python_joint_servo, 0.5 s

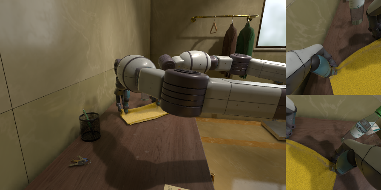R joints 134 -10 -93 58 -102 84 -107, 816 317 35, -26 2 -97, 96 -7 -26, 0, tips 22 45 154, 31 65 154, 6 62 155. L joints -38 116 75 78 94 -69 10, 824 537 33, -25 1 -97, -97 7 25, 0, tips 23 -49 154, 31 -68 155, 5 -63 155. Torso joints 279. Camera 21 978 387, 79 -55 -28, -57 -82 0
right.servo_j([2.342, -0.168, -1.618, 1.019, -1.786, 1.466, -1.869])
right.gripper.move(0.000)
right.move_thumb(0.022, 0.045, 0.154)
right.move_index(0.031, 0.065, 0.154)
right.move_middle(0.006, 0.062, 0.155)
left.servo_j([-0.658, 2.020, 1.314, 1.360, 1.633, -1.207, 0.170])
left.gripper.move(0.000)
left.move_thumb(0.023, -0.049, 0.154)
left.move_index(0.031, -0.068, 0.155)
left.move_middle(0.005, -0.063, 0.155)
torso.move(0.279)

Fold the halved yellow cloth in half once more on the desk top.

right.gripper.move(0.026)
right.move_thumb(0.021, 0.035, 0.153)
right.move_index(0.030, 0.081, 0.154)
right.move_middle(0.006, 0.082, 0.154)
left.gripper.move(0.025)
left.move_thumb(0.021, -0.034, 0.153)
left.move_index(0.030, -0.080, 0.155)
left.move_middle(0.006, -0.081, 0.154)
